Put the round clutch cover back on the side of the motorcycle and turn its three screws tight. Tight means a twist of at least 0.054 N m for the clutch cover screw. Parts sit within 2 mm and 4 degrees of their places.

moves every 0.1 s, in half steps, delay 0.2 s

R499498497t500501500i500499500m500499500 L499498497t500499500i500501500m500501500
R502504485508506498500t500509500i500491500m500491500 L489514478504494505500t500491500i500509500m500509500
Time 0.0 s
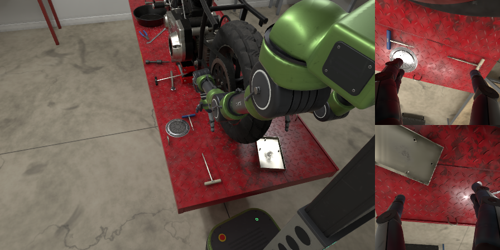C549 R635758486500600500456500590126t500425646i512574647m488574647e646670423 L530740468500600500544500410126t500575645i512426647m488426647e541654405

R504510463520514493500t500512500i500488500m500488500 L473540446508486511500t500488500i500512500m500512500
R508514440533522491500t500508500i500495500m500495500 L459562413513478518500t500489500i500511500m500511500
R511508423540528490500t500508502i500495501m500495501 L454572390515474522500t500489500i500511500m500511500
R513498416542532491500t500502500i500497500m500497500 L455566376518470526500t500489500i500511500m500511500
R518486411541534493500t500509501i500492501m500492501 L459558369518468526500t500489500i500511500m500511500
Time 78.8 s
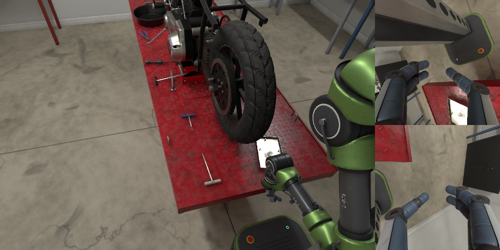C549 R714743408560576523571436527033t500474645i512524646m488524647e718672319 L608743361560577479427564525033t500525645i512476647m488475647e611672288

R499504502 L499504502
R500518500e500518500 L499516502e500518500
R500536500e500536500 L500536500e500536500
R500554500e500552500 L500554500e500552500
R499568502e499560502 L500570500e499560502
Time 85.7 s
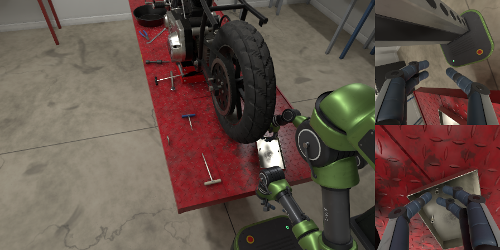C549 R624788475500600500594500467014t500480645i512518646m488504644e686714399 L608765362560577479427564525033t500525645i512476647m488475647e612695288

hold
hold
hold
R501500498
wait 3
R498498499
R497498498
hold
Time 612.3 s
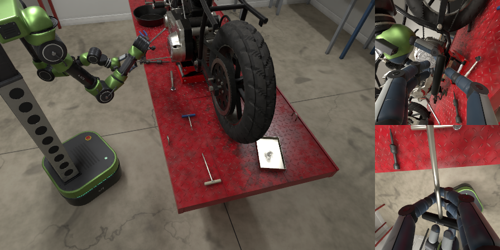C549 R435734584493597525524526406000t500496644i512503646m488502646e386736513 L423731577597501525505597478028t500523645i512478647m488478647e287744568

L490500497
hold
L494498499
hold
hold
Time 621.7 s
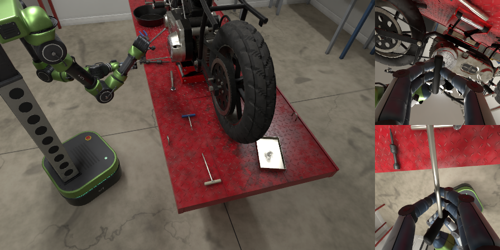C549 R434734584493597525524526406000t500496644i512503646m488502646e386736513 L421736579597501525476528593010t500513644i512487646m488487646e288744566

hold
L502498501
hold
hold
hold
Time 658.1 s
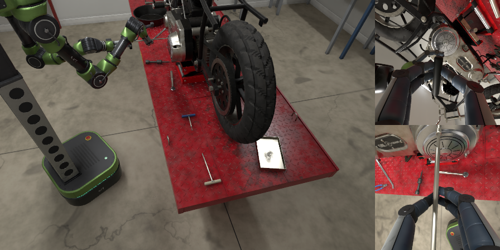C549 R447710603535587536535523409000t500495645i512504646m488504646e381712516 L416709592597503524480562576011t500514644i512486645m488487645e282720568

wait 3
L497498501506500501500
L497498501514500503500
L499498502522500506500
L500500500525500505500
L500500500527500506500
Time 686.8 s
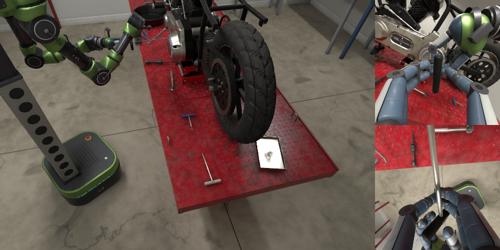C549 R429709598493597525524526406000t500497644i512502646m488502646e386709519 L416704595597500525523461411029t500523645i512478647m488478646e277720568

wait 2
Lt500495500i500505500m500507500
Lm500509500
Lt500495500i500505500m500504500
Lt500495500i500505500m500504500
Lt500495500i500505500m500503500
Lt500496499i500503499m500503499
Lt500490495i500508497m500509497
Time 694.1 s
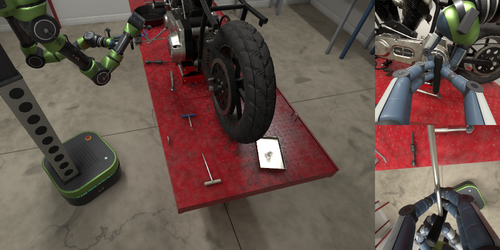C549 R429709598493597525524526406000t500497644i512503646m488502646e386709519 L417703594597500525525496403010t500514644i512486646m488487646e279720569

L501498494550500512500
Ri500494497 L500498496550500512500
L500498496552500513500
Rt500506497m500495497 L501500494552500513500
L501500494548500513500
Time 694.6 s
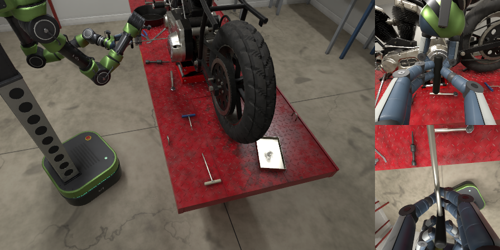C549 R429709598493597525524526406000t500497644i512502646m488502646e386709519 L417703593597500525524526407010t500514644i512486646m488487646e280720569

Rt500507497m500494497 L502500497536500509500
Rt500508496i500493497m500493497 Lm500515493
hold
Rt500510495i500492496m500490496
hold
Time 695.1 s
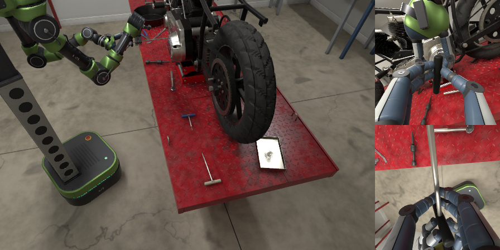C549 R429709598493597525524526406000t500497644i512502646m488502646e386709519 L418703592597500525521553418010t500514644i512486646m488487646e281720569

Rm500491496
Rt500509495 Lt500485494i500513495
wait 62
L501500498514500503500
L500500496528500507500t500486495
L501502494540500511500
L501502494543500510500
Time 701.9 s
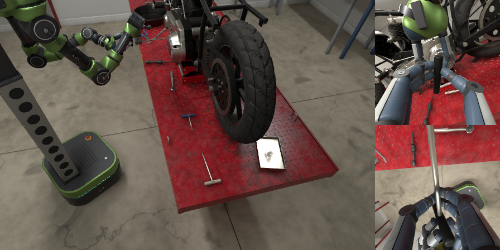C549 R429709598493597525524526406000t500497644i512502646m488501646e386709519 L418704592597500525520557420010t500514644i512487646m488488646e281720569

L502500497532500509500
Rt500507497i500494497m500495497 Lt500486495i500512495m500513494
Rt500509496i500492497m500491496
hold
Ri500492496
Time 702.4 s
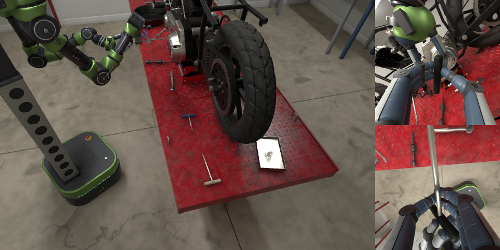C549 R429709598493597525524526406000t500497644i512502646m488502646e386709519 L418704592597501525517573434010t500515645i512487646m488488645e282720569

Lt500487495i500511495m500513495
Rt500510495 Lm500512495
Lt500488495
hold
hold
Lt500487495m500513495
Lt500486494i500512495m500513494
hold
hold
Lt500485494m500514494
Li500513495
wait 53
L499500497514500503500
L500500496528500507500
L501502494541500509500
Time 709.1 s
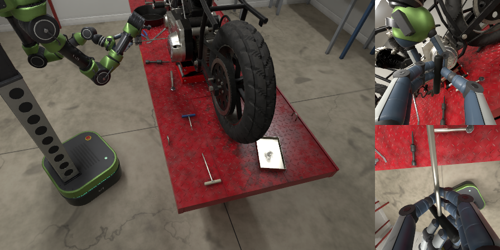C549 R429709598493597525524526406000t500497644i512502646m488501646e386709519 L418704592597501525516575436010t500515645i512487646m488488645e282720569

Rt500504498i500497498m500497498 L500502496543500510500
L500500496533500507500
Rt500505498i500496498
Rt500507497i500494498m500494497
Rt500508496i500493497
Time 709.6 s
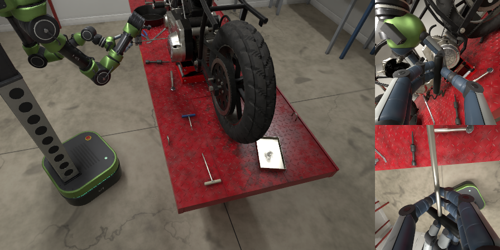C549 R429709598493597525524526406000t500497644i512503646m488502646e386709519 L418705591597500525512588453010t500515645i512487646m488488645e283720569

Rt500506497i500494497
Rt500505498i500495498m500495498
Rm500495497
hold
Rt500505498m500496498
Rm500495498
hold
Rm500496498
Rt500504498i500496498
hold
hold
Rt500505498i500495498m500495498
hold
hold
Rt500504498i500496498m500496498
Rt500503498m500497498
hold
Rt500505498i500495498m500495498
Rt500508496i500493497m500493497
hold
Rt500506497i500494497m500495497
Rm500495497
Rt500506497m500494497 Lt500486495m500513495
Rt500507497i500493497
Rm500493497
hold
Rt500506497i500494497m500494497 Lt500487495i500511495m500512495
Rt500505498i500495498m500495498
Lt500488495m500511495
hold
Rt500504498i500496498m500496498
hold
Lt500486495m500512495
Rt500505498i500495498m500495498
hold
hold
Rt500504498i500496498m500496498
Rt500503498m500497498
hold
Rt500505498i500495498m500495498
Rt500508497i500493497m500493497
Lt500487495m500511495
Rt500504498i500496498m500496498
Rt500502499i500497499m500497499
hold
Rt500504498i500496498m500496498
Rt500503498i500496498m500496498
hold
Rt500505498i500495498m500495498
Rt500507497i500494497m500494497
hold
Rt500505498i500495498m500495498
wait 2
Rt500504498i500496498m500496498
Rt500503498m500497498
hold
Rt500505498i500495498m500495498
Rt500508497i500493497m500493497
hold
Rt500504498i500496498m500496498
Rt500502499i500497499m500497499 L500500500506500501500
L500502500520500505500
Rt500504498i500496498m500496498 L501502498533500507500
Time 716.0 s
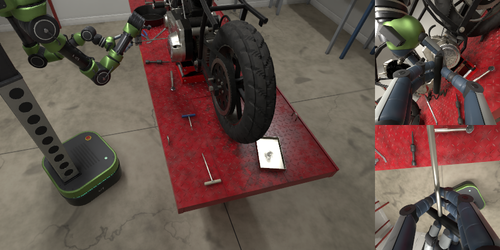C549 R429709598493597525524526406000t500497644i512503646m488502646e386709519 L418705591597500525511589456010t500515645i512487646m488488646e283720569

Rt500503499i500496498m500497498 L501504498543500510500
L502504497541500509500
Rt500504498m500496498 L501502498530500508500
hold
Ri500496498
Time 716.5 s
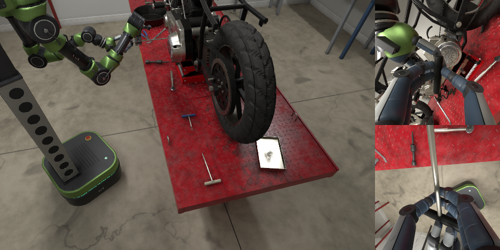C549 R429709598493597525524526406000t500497644i512503646m488503646e386709519 L418705591597500525506597475010t500515645i512487646m488488645e283720569

Rt500505498i500495498m500495498
hold
hold
Rt500504498i500496498m500496498
Rt500503498i500497498m500497498
hold
Rt500505498i500495498m500495498
Rt500508496i500492496m500492496
hold
Rt500506497i500494497m500494497
Rt500509495i500492496m500490496
hold
Rt500509496
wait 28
Lt500486494
hold
hold
hold
Lt500485494i500512495m500513495
hold
hold
hold
hold
hold
hold
hold
hold
hold
hold
hold
hold
hold
hold
L500502500514500503500
L501504498528500507500
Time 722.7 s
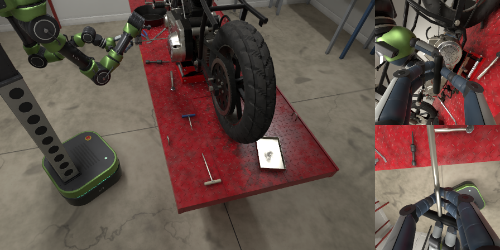C549 R429709598493597525524526406000t500498644i512502646m488501646e386709519 L418706591597500525505598479010t500514645i512487646m488488646e284720569

L501504498541500509500
L501504498544500511500
L501502498535500508500
hold
hold
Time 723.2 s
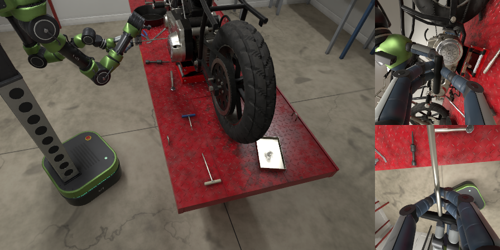C549 R429709598493597525524526406000t500498644i512502646m488501646e386709519 L418706590597500525500600501010t500514645i512487646m488488646e284720569

hold
hold
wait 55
L500500500514500503500
L500502500528500507500
L500504500541500509500
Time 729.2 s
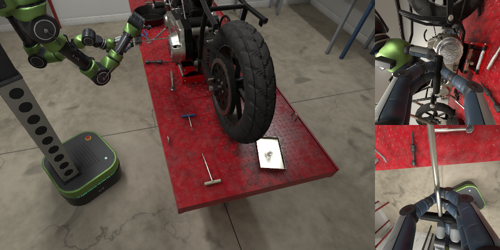C549 R429709598493597525524526406000t500498644i512502646m488501646e386709519 L418707590597500525499600505010t500514645i512487646m488488646e284720569

L500504500544498511500
L500504500535500508500
hold
hold
L500498500
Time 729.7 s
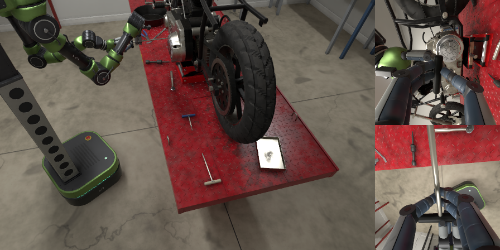C549 R429709598493597525524526406000t500498644i512502646m488501646e386709519 L418707590597500525493596525010t500514645i512487646m488488646e284720568

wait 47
Lt500486495
hold
hold
hold
hold
Lt500487495i500511495m500512495
Lm500511495
hold
hold
hold
hold
hold
hold
L500500500512500502500
L500500500527500506500
L500502500536500509500
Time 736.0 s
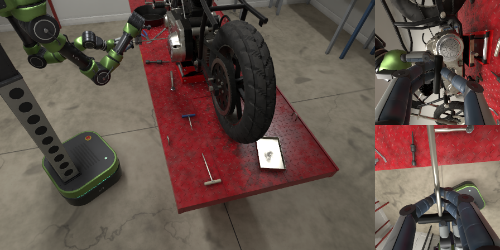C549 R429709598493597525524526406000t500498644i512502646m488501646e386709519 L418708590597500525492595530010t500515645i512487646m488488646e284720568

L499502502543500510500
L499502502543500510500
L499502502543500510500
L499500502531500506500
hold
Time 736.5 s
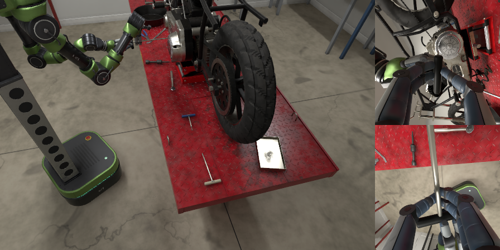C549 R429709598493597525524526406000t500498644i512502646m488501646e386709519 L418708591597500525487585550010t500515645i512487646m488488645e284720568

hold
hold
L498500499502498501500
hold
Lt500486494i500512495m500512495
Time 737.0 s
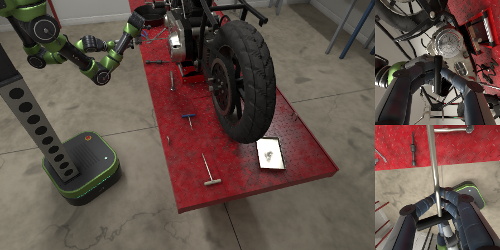C549 R429709598493597525524526406000t500498644i512502646m488501646e386709519 L418708591597500525485579559010t500515645i512487646m488488645e284720568

hold
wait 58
L499498502511500501500
L499500502520500505500
L499500502528500507500
L499502502528500507500
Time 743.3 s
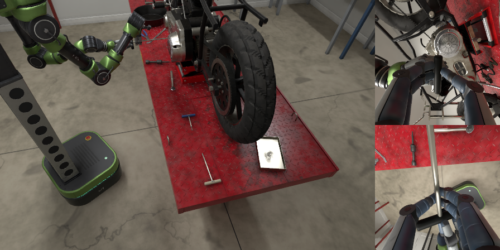C549 R429709598493597525524526406000t500498644i512502646m488501646e386709519 L418708591597500526484579559010t500514645i512487646m488488645e284720568

L499500502522500506500
Lt500485494i500513494
hold
hold
hold
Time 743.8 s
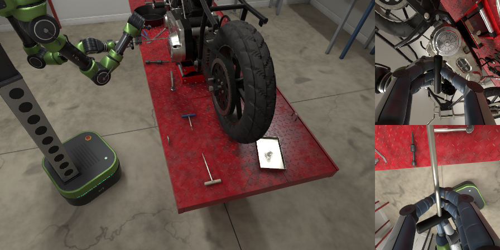C549 R429709598493597525524526406000t500498644i512502646m488501646e386709519 L418709591597500525481568571010t500514645i512486646m488488645e284720568

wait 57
L500498500511500501500
L499500502520500505500
L499500502528500507500
L499500502531500506500
L500500500525500505500
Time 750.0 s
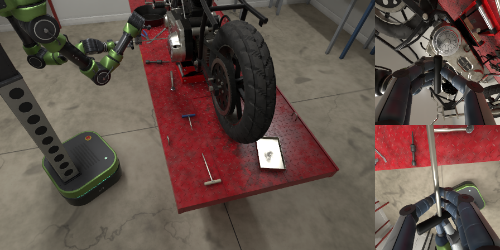C549 R429709598493597525524526406000t500498644i512502646m488501646e386709519 L418709592597500525480564575010t500514645i512486646m488488645e284720568

hold
hold
Lt500484493i500515494
hold
hold
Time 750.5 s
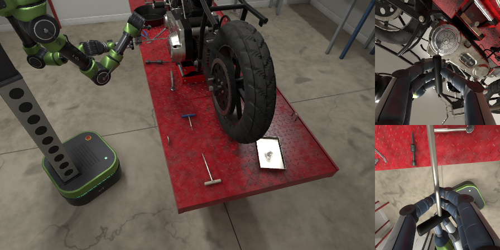C549 R429709598493597525524526406000t500498644i512502646m488501646e386709519 L418709592597500525479554582010t500514645i512486646m488489645e284720568

hold
hold
hold
hold
hold
hold
hold
hold
hold
hold
hold
hold
hold
hold
hold
hold
hold
hold
hold
hold
L500498500
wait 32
Li500516493m500510496
hold
hold
hold
hold
hold
hold
L499498502516500504500
L498500503528500507500
L498500503530500508500
hold
Rt500509495 Lt500483493i500518493
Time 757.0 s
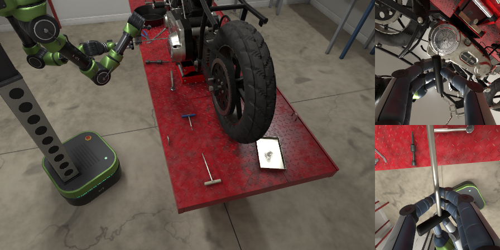C549 R429709598493597525524526406000t500498644i512502646m488501646e386709519 L418710592597500525478545586010t500514645i512485646m488490645e283720568

Lt500483492
Li500519492
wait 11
Lt500482492i500521491m500510496
hold
hold
hold
hold
hold
hold
L502498501
hold
hold
hold
hold
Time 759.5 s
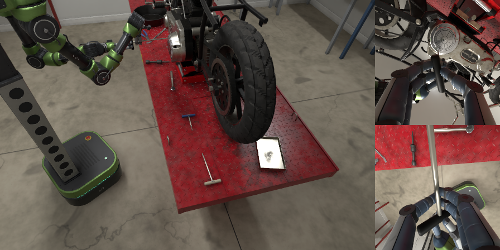C549 R429709598493597525524526406000t500498644i512502646m488501646e386709519 L417710592597500525477541588010t500514644i512484646m488490645e283720568

hold
hold
hold
Lt500483493m500509497
hold
hold
hold
hold
hold
Lt500484493i500520491m500508497
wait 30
Lt500485494i500521491
hold
hold
hold
hold
hold
hold
hold
hold
hold
hold
hold
hold
hold
hold
hold
hold
hold
hold
hold
hold
hold
Lt500486494i500521490m500507497
hold
hold
hold
Lt500485494i500522490m500508497
hold
hold
hold
hold
hold
hold
Lt500486495
Rt500507497i500494497m500494497 L504498500494500499500t500490496i500519491m500505498
R499498497503500499500t500498499i500503499m500503499 L505498498486500497500t500494499i500515494m500501500
R499498497512500502500t500489501i500511500m500511500 L505498498480500495500t500497500i500511497m500498501
R499496497522500506500t500487502i500513501m500513501 L506496497476500494500t500499500i500507498m500497501
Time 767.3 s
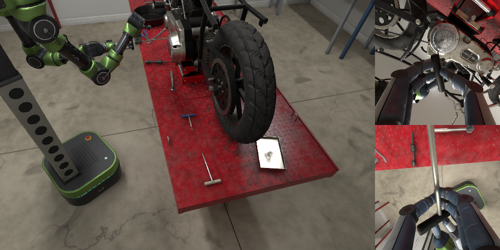C549 R429709598493597525524526406000t500497644i512502646m488501646e386709519 L417710592597500525477542588009t500513644i512484646m488490645e283720568

R501496498532500509500 L506496497476502494500
R502494497538500510500 L506496497476502494500
R501494494543500510500 L505496498476500494500m500503499
R500492491543500510500t500499500 L503496499476500494500t500496499
R501490489543502510500 L503496499481500494500t500495498m500504498
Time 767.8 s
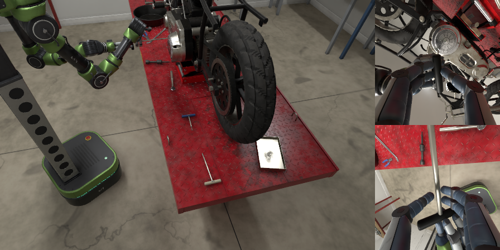C549 R429709598490591540523541412013t500485646i512515646m488514647e384711515 L417709591597500525479556580012t500515645i512485645m488487646e283720568

R501488489541502509500 Lt500493498i500507498m500504498
R502490488538500510500
R501490489532500509500 Lt500492498i500508498m500506498
R500492491524500506500 Lt500491497
L502498501500500500500i500509497m500507498
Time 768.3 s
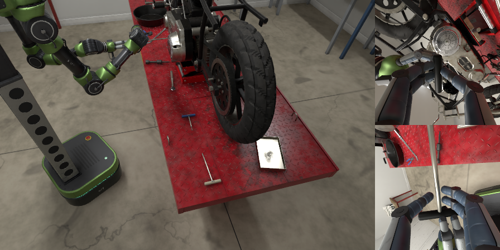C549 R429706597484576563519564426014t500484646i512515647m488515647e379715506 L418709591597500525481564574011t500515645i512486645m488488646e284720568

Lt500490496i500510496m500508497
hold
Lt500488495i500511496m500509496
hold
Lt500487495i500512496m500510496
Lt500486494
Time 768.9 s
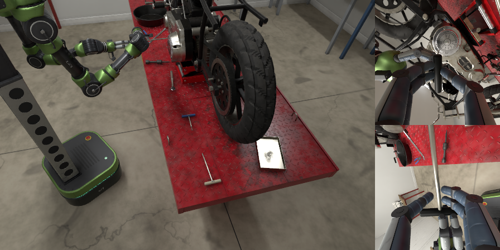C549 R429706596483571568517571431014t500484646i512515647m488515647e377716504 L418709591597500525481564574009t500514644i512486645m488489645e284720568

Li500513495m500511495
hold
hold
hold
Lt500485494i500514495m500512495
R500500500
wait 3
R498502499t500505500i500496500m500495500
Ri500495500
Rt500505500i500495500m500494500
Rt500505500i500495500m500494500
Rt500501500i500495500m500499500
Rt500504498i500497499m500496498 Li500513495
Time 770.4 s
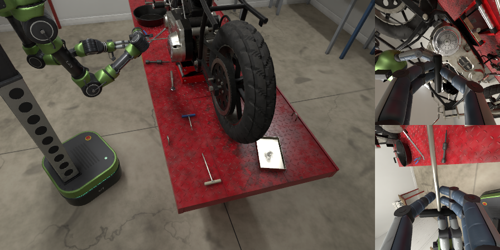C549 R430706597483571568517571431006t500488646i512512647m488511647e377716504 L418709591597500525481564574009t500514644i512487645m488489645e284720568

Rt500509495i500494497m500492496
Rt500515493i500490495m500488495
Rt500515493i500489495m500487495
Rm500487494
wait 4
R497498496
hold
hold
hold
Lt500493497i500506498m500506497
Lt500501500i500501500m500501500
Lt500502500i500499500m500499500
